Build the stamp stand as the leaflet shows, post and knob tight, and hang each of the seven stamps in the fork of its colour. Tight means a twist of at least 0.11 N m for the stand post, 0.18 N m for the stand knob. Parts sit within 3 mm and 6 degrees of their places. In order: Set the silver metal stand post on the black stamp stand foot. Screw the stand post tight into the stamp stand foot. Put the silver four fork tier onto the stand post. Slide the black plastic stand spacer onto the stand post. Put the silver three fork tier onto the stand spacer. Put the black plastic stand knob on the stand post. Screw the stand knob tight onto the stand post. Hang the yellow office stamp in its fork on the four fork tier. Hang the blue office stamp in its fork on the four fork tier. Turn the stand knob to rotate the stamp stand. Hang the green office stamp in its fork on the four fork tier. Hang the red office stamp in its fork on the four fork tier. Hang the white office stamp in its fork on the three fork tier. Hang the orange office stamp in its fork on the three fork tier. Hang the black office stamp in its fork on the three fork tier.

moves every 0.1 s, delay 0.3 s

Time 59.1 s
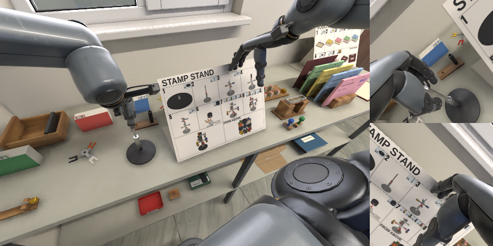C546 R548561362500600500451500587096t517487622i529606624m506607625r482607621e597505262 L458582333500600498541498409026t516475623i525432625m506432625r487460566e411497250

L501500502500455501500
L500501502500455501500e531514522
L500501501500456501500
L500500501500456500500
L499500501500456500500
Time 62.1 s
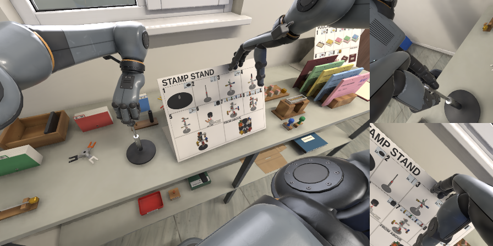C546 R548561362500600500451500587096t517487622i529606624m506607625r482607621e597505262 L456583334497600499510501600006t517466623i524444625m506443625r487460566e439524279

Lt500496500i500501500m500503499
L500500500500503500500t500496500m500502500
L500500500500508500500t501497499i500503499m500502499
L501500500500515500500t501493497i500505498m500504498r500500498
L501500500499522499500r500500497
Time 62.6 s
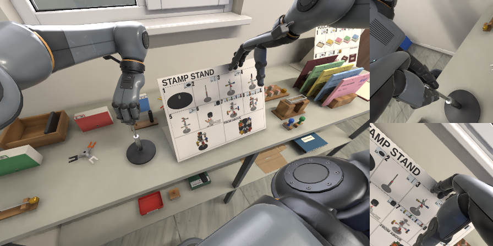C546 R548561362500600500451500587096t517487622i529606624m506607625r482607621e597505262 L456583334497600500510501599000t517461624i524443625m506447625r487460566e439524279

L501499500499525499500i500506498m500505498
L501499500499526500500t501492497r500500497
L502499499500526500500t501491497i499506498m500504498r500500497
L502499499500526500500t501490497i499506498m500504498
L501499499499526500500r500500497
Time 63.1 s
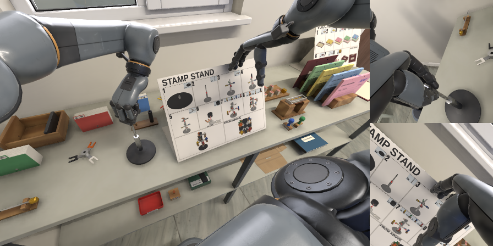C546 R548561362500600500451500587096t517487622i529606624m506607625r482607621e597505262 L456583334498600499545502589000t517459623i524444624m506450624r487460564e442520278

L502499499499526500500
L502499499499526500500r500499497
L501499498499525500500
L501499498500525499500
L501499499500526499500r500499499
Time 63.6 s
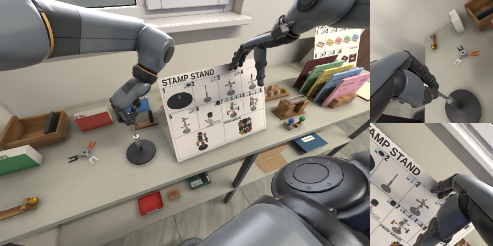C546 R548561362500600500451500587096t517487622i529606624m506607625r482607621e597505262 L457583334497600499583502556000t518457623i524445624m506451623r487460559e444512274

L501499498499526500500
L500499498499526500500
L500499499499526500500r500499499
L500498498500525500500
L500498498500525499500
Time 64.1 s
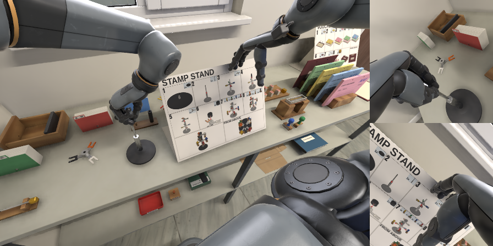C546 R548561362500600500451500587096t517487622i529606624m506607625r482607621e597505262 L458583334498600499599502510000t519456622i524445624m506452623r487458557e441504268

L500499499499526499500
L500499499499526500500
L500498499499526500500
L500498499499525499500
L499499499500525499500e480494486
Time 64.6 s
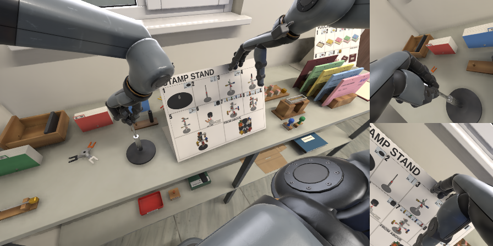C546 R548561362500600500451500587096t517487622i529606624m506607625r482607621e597505262 L458583334498600499592501461000t519456622i524445624m506452623r486457556e433497262

L499499499500526500500
L500498499499526500500
L500498499499526499500
L499499499499526499500
L499499499500526500500
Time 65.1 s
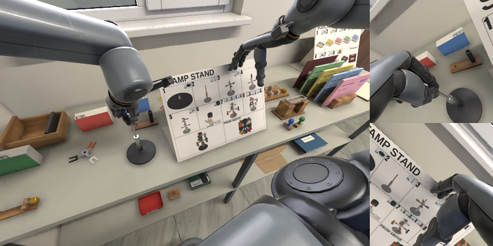C546 R548561362500600500451500587096t517487622i529606624m506607625r482607621e597505262 L458583333497600499562500422000t519456622i524445624m506452623r486457556e423495255

L499499499500525500500
L499499500499525500500e476511490
L499499500499526499500
L499499500499526499500
L499499499499526499500
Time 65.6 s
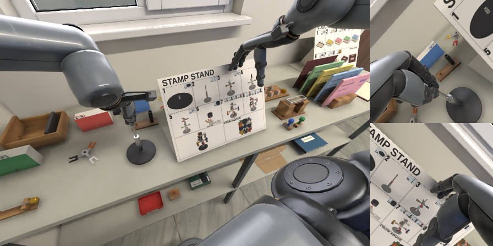C546 R548561362500600500451500587096t517487622i529606624m506607625r482607621e597505262 L458583332497600499517499402000t519456622i524445624m506452623r486457556e409499249

L499499499499523500500
L500499500500518500500
L501499500500512499500
hold
L500499500500501500500
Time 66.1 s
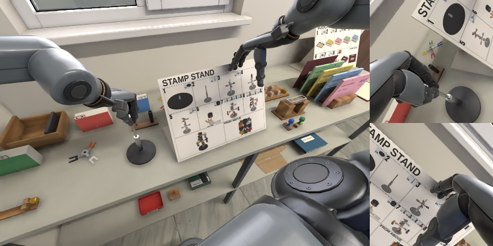C546 R548561362500600500451500587096t517487622i529606624m506607625r482607621e598505262 L458583332497600498472497404000t519456622i524445624m506452623r486457556e396509245

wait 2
Lt499495497i500504498m500501499r500500501
Lt498504500i500497500m500492501r500501504
Lt498514501i501489500m500483501r500500507
Lt498517501i501487500m500484501r500502509
Lt499515501i501488500m500482501
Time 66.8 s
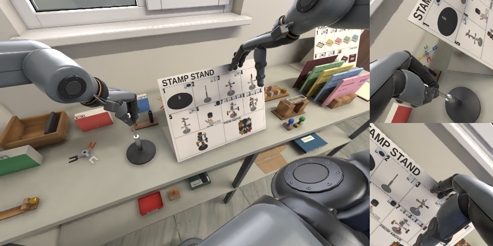C546 R548561362500600500451500587096t517487622i529606624m506607625r482607621e597505262 L457583332497600498465497406000t519456622i524446624m506452623r486457557e393512245

Li501494501m500491501
Li500499501m500496501
Lt500501500i500501500
Lm500502500
Lm500501500
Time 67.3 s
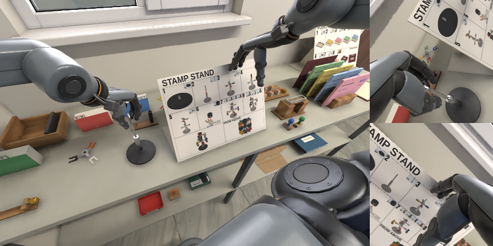C546 R548561362500600500451500587096t517487622i529606624m506607625r482607621e597505262 L457583332497600498465498406026t517474623i526431624m506431624r487460566e393512245

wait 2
R500499500 Le502496500
R500497500
R500493500e500494500 L501500500e501495502
R500490500e500489500 Le500492504
R500488500e500486500 L500501499e500490504
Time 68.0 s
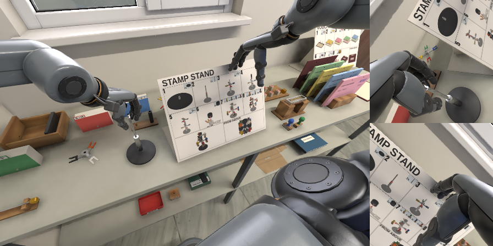C546 R548561362500600500451500587096t517487622i529606624m506607625r482607621e597506262 L457583332497600498465498406027t517475623i525432624m506432625r487460567e393512245

R500486499e500485500 Le501489505
R500483499e500483500 L500501500e501487506
R500481500e500481500 Le501486506
R500480500e500480500 Le501486506
R500479500e500480500 Le502485507
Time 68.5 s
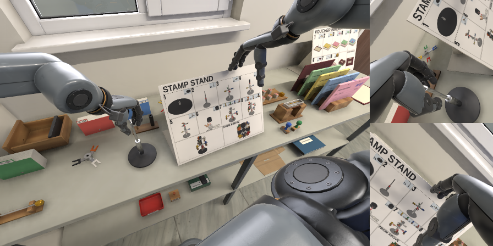C546 R548561362500600500451500587096t517487622i529606624m506607625r482607621e597506262 L458590332497600498465497406027t517475623i525432624m506432625r487460567e394514247

R500480500e500480500 Le502485507
R500480500e500480500 Le502485507
R500482500e500481500 Le502486507
R500483500e500482500 Le502488506
R500485500e500485500 L499499500e502489505
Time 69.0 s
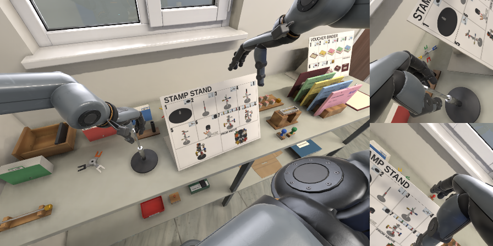C546 R548561362500600500451500587096t517487622i529606624m506607625r482607621e597506262 L458601332497600498465497406027t517475623i525432624m506432625r487460567e394517250

R500487500e500488500 Le502491504
R500490500e500491500 Le501493503
R500494500
R500497500e500497500 Le500498501
hold
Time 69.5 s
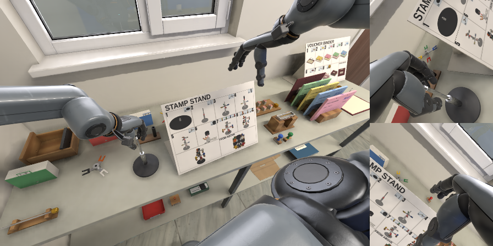C546 R548561362500600500451500587096t517487622i529606624m506607625r482607621e597506262 L457609332497600498465497406027t517475623i525432624m506432625r487460567e396519254

hold
hold
hold
L500499499500500499500
L500499499501499497500
L500500499501491498500
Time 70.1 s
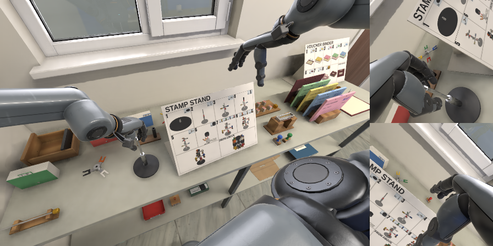C546 R548561362500600500451500587096t517487622i529606624m506607625r482607621e597505262 L457611332497600498465497406027t517475623i525432624m506432625r487460567e396519254

L500500500500481499500
L502499500499470500500e520485512
L503499501500462501500
L502499502501458501500
L501499502500456501500
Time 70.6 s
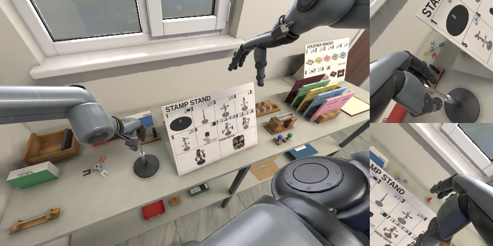C546 R548561362500600500451500587096t517487622i529606624m506607625r482607621e597505262 L458611332501600498484499401027t517475623i525432624m506432625r487460567e399516255

L501499502500455501500
L502499502500455501500
L502500501500454501500
L501500501500454501500e532512520
L500500501499455501500
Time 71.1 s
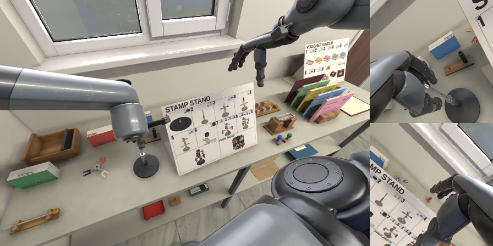C546 R548561362500600500451500587096t517487622i529606624m506607625r482607621e597505262 L458611333501600499561499421027t517475623i525432624m506432625r487460567e413513265

L500500501499455500500
L500501501500455500500
R499500499 L499500502500456500500
L499500502500456500500
L499500501500456500500
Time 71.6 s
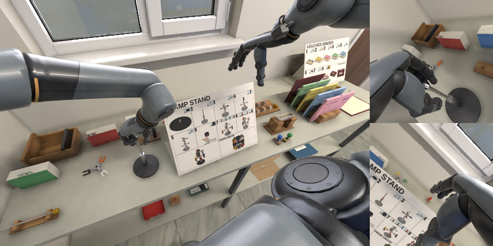C546 R548561362500600500451500587096t517487622i529606624m506607625r482607621e597505262 L458610334501600500600499496027t517475623i525432624m506432625r487460567e428521275

L498501501500456500500
L498501501500456500500
L498500500500455500500
L498500500500455500500
L497500500500456500500
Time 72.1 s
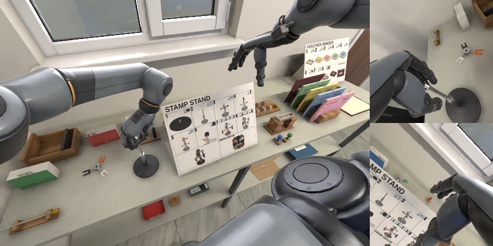C546 R548561362500600500451500587096t517487622i529606624m506607625r482607621e597505262 L457610334500600501575499567027t517475623i525432624m506432625r487460567e434535281

L497500499500456500500
L497500499500455500500
L498500499500455500500
L498500498500456500500e463499487
L498500498500456500500
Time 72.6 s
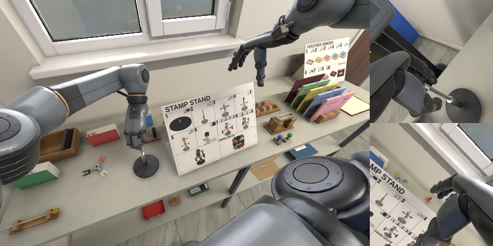C546 R548561362500600500451500587096t517487622i529606624m506607625r482607621e597505262 L456610334499600501490499599027t517475623i525432624m506432625r487460567e430546281

L499500498500455500500
L500500497501455499500
L500499497501455499500
L500499497501455500500
L500500498501455500500
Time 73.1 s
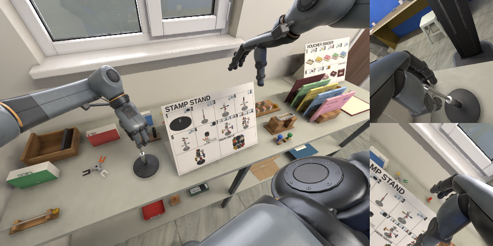C546 R548561362500600500451500587096t517487622i529606624m506607625r482607621e597505262 L456610333498600499418499557027t517475623i525432624m506432625r487460567e411547274

L501500498501456500500e474482471
L502500497501456500500
L502499497501456500500
L502499498501463499500
L502499499502473500500
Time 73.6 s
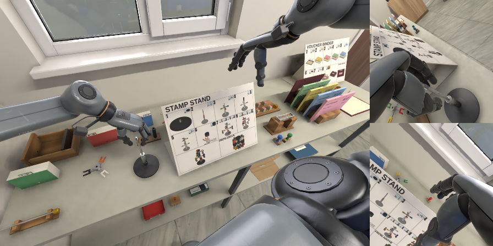C546 R548561362500600500451500587096t517487622i529606624m506607625r482607621e597506262 L456611332499600498403498475027t517475623i525432624m506432625r487460567e392541259

L501500499501484500500
hold
hold
hold
hold
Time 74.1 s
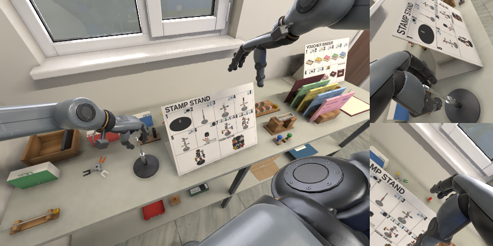C546 R548561362500600500451500587096t517487622i529606624m506607625r482607621e597505262 L457611332500600499429499430027t517475623i525432624m506432625r487460567e390527252

Lt500499500i500501500m500502500
Lt500496500i500504500m500505500
Lm500505500
Lt500496500i500504500m500505500
Lt500497500i500504500m500505500
Lt500497500i500504500m500505500
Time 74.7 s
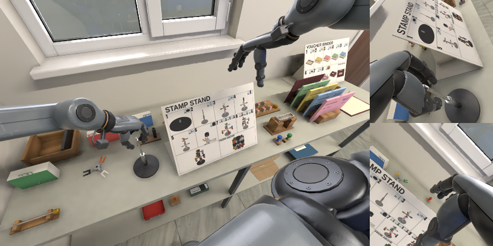C546 R548561362500600500451500587096t517487622i529606624m506607625r482607621e597505262 L457611332500600499429499430026t517475623i525433624m506433625r487460567e391526252

Lt500497500i500504500m500505500
Lt500496500i500504500m500506500
Lt500496500i500504500m500501499
Lt500496500i500505500m500500499
Lt500496500i500505500
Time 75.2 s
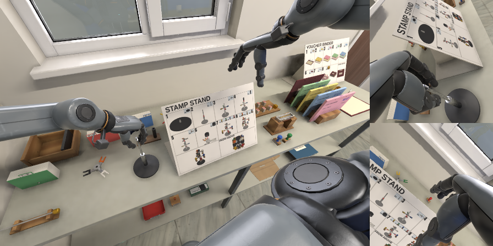C546 R548561362500600500451500587096t517487622i529606624m506607625r482607621e597505262 L457611332500600499428499430012t517469623i525440624m506441625r487460567e391526252

Lt500496500i500505500
Lt500496500i500504500
Lt500496500
Lt500496500
Lt500499499i500503499m500501499
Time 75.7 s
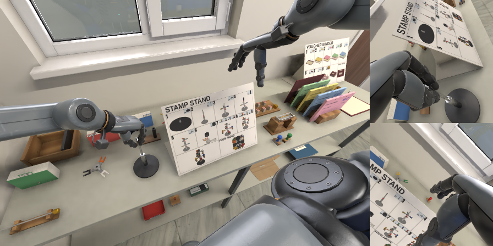C546 R548561362500600500451500587096t517487622i529606624m506607625r482607621e597505262 L457611332500600499428499430003t517463623i524446625m506441625r487460567e391526252

Lt501495498i500505498m500503499r500500498
L500500500500505500500t501491496i499507497m500506497r500500497
L500501500500512500500
L499501500500519500500t500495498i500503499m500504499r500500497
L499500500500525500500t501495498r500500497
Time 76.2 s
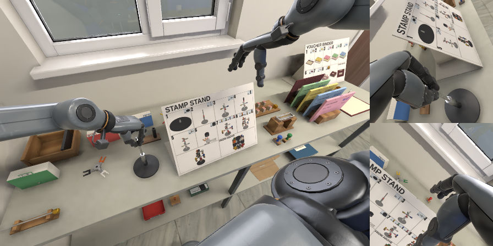C546 R548561362500600500451500587096t517487622i529606624m506607625r482607621e597505262 L457611332500600499428499431000t517459623i524449624m506442624r487460566e391526252

L499500501500529500500t501494498i500503499m500504499
L500500501500529500500t500493498i500503499m500505498r500500497
L500500501500529500500t500492497
L499500501500529500500r500499497
L500500501500529500500i500504498
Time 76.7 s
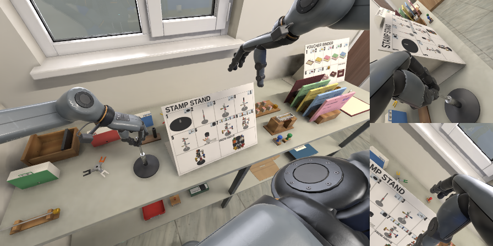C546 R548561362500600500451500587096t517487622i529606624m506607625r482607621e597505262 L456611332499600499405499468000t518458622i524451624m506443624r487460561e389538255

L500500501500529500500t500492497r500499498
L500500501500529500500
L501500501500530501500
L501500501500530501500r500499499
L501500501500529501500
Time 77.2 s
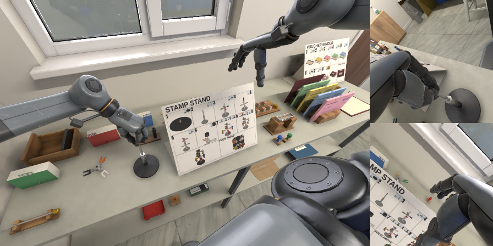C546 R548561362500600500451500587096t517487622i529606624m506607625r482607621e597505262 L456611332500600500403500523000t518458622i524451624m506444624r487459558e397546264

L501500501500529501500
L502500501500529501500
L502500502500529501500
L501500501500529501500
L502500501500530501500
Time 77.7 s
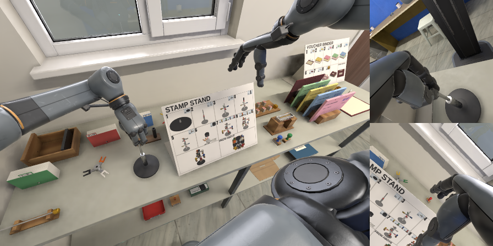C546 R548561362500600500451500587096t517487622i529606624m506607625r482607621e597505262 L455611333500600500430500571000t518458622i524451624m506444624r486458557e410548274

L502500501500530501500
L502500501501529501500
L502500500501529501500
L502500500501530501500
L502500501501530501500
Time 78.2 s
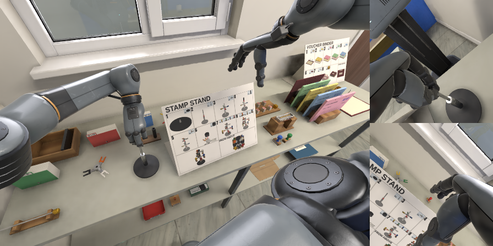C546 R548561362500600500451500587096t517487622i529606624m506607625r482607621e597505262 L456611333501600500479501598000t518458622i524451624m506444624r486458557e426549280

L502500500500530501500
L502500500500529501500
L502500500501529501500
L502500499501530501500e503480498
L501500499501530500500
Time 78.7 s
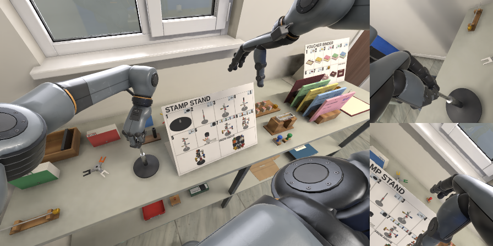C546 R548561362500600500451500587096t517487622i529606624m506607625r482607621e597505262 L456611334501600499534500594000t518458622i524451624m506444624r486458557e433545282

L501500499501530500500
L502500499501529500500
L502500499501529500500
L501500499501530500500
L501500499501530500500
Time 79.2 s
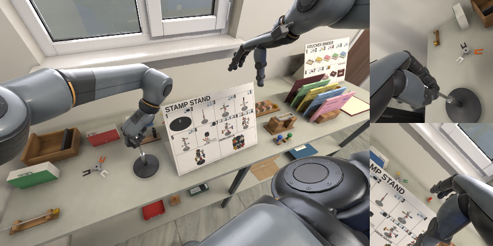C546 R548561362500600500451500587096t517487622i529606624m506607625r482607621e597505262 L457611334501600500579500561000t518458622i524450624m506444624r486458557e434535281

L501499498501530500500
L501499498500530500500
L501500498500529500500
L500500499501529500500
L500499498501530500500
